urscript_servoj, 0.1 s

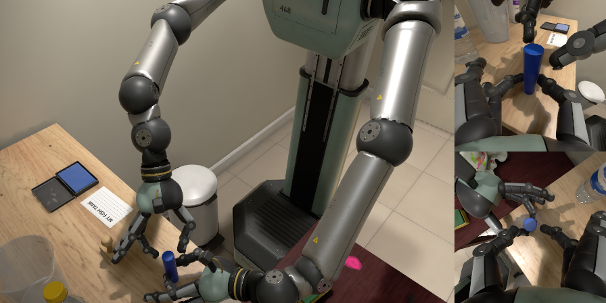R joints 76 -2 -76 43 -55 -11 154, 736 127 103, 34 45 -83, 85 -53 5, 36, tips 0 -29 144, 23 99 132, 0 24 145, -23 99 132. L joints 65 25 -124 31 43 48 -167, 741 144 42, 35 -88 -31, -93 -37 0, 16, tips 0 19 144, 23 -78 145, 0 -16 145, -23 -78 145. Torso joints 790. Camera 945 504 760, -53 -51 -68, -69 72 -1
servoj([1.3338, -0.0277, -1.3240, 0.7505, -0.9603, -0.1840, 2.6960]) # right
rq_move(182) # right
set_thumb([0.000, -0.029, 0.144]) # right
set_index([0.023, 0.099, 0.132]) # right
set_middle([0.000, 0.024, 0.145]) # right
set_ring([-0.023, 0.099, 0.132]) # right
servoj([1.1408, 0.4303, -2.1720, 0.5343, 0.7487, 0.8408, -2.9160]) # left
rq_move(222) # left
set_thumb([0.000, 0.019, 0.144]) # left
set_index([0.023, -0.078, 0.145]) # left
set_middle([0.000, -0.016, 0.145]) # left
set_ring([-0.023, -0.078, 0.145]) # left
set_torso([0.790])

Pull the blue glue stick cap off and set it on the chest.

servoj([1.3191, -0.0670, -1.2912, 0.6777, -0.9541, -0.2022, 2.6350]) # right
rq_move(180) # right
set_thumb([0.000, -0.030, 0.145]) # right
set_index([0.023, 0.103, 0.129]) # right
set_middle([0.000, 0.026, 0.146]) # right
set_ring([-0.023, 0.103, 0.129]) # right
rq_move(252) # left
set_thumb([0.000, -0.003, 0.134]) # left
set_middle([0.000, 0.018, 0.127]) # left
